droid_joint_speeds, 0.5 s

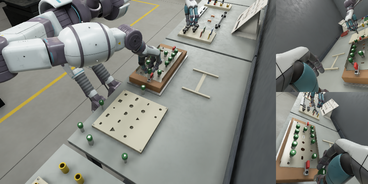R joints 146 58 -110 132 96 -45 5, 553 -83 1004, 1 1 -100, 39 92 1, 13, tips 22 41 153, 34 73 154, 9 77 154. L joints 147 111 -107 119 -54 53 133, 522 484 1029, 29 -29 -91, -64 65 -41, 50, tips 21 -23 154, 30 -93 154, 6 -93 154. Torso joints 373. Base. Camera 925 -699 1567, -41 57 -71, 82 58 0

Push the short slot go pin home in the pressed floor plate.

[-0.14, -0.36, 0.08, -0.02, 0.12, 0.12, -0.26, 1.00, 0.000, 0.000, 0.000, 0.000, 0.000, 0.000, 0.000, 0.000, 0.000, 0.00, 0.00, 0.00, 0.01, -0.01, 0.00, 0.01, 0.58, 0.000, 0.000, 0.000, 0.000, 0.000, 0.000, 0.000, 0.000, 0.000, 0.000, 0.000, 0.000, 0.000]
